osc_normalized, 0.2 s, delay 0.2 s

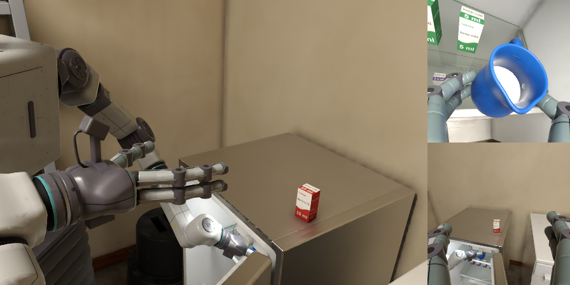R 495 -82 1162, 51 86 -7, 86 -50 4, 126, tips 0 -75 146, 12 74 147, -12 74 147. L 587 400 595, 76 31 -57, 58 -72 37, 65, tips 0 42 145, 12 -37 146, -12 -43 147. Camera 644 -471 1370, -22 89 -39, 97 25 1

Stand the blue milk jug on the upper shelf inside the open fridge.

[0.000, 0.000, 0.000, 0.000, 0.000, 0.000, -1.00, 0.000, 0.000, 0.000, 0.000, 0.000, 0.000, 0.000, 0.000, 0.000, 0.031, 0.032, -0.037, 0.000, 0.000, 0.000, 0.20, 0.000, 0.000, 0.000, 0.000, 0.000, 0.000, 0.000, 0.000, 0.000]
